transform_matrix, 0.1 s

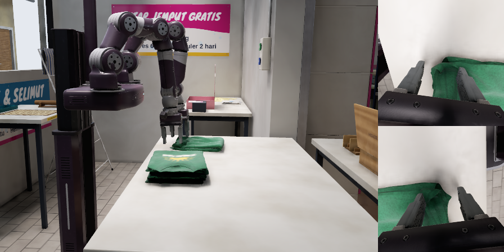R 289 37 41, 7 -1 -100, -100 6 -7, 64. L 308 192 39, 7 -1 -100, 98 -17 8, 64. Base. Camera 453 -1531 400, -6 98 -18, 100 6 1
right matrix: -0.063 -0.995 0.073 0.289 -0.998 0.062 -0.013 0.037 0.009 -0.074 -0.997 0.041; gripper: 0.064
left matrix: 0.170 0.983 0.075 0.308 0.985 -0.170 -0.011 0.192 0.002 0.076 -0.997 0.039; gripper: 0.064
base: 0.000 0.000 0.000

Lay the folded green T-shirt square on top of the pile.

right matrix: -0.064 -0.995 0.073 0.289 -0.998 0.063 -0.012 0.037 0.007 -0.073 -0.997 0.039
left matrix: 0.170 0.982 0.075 0.308 0.985 -0.170 -0.010 0.192 0.003 0.076 -0.997 0.037
